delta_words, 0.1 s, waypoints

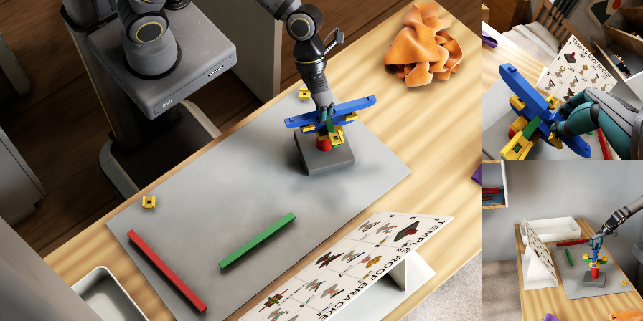R 138 1228 733, 1 100 0, 26 -1 -97, 10, tips 12 29 106, 18 51 106, 4 51 108. Camera 2268, -3 89 45, 100 3 0

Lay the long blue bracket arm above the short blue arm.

R down 2 tipnear 1 cw 1 tipleft 1 close 10t501527489i500485494m500487495
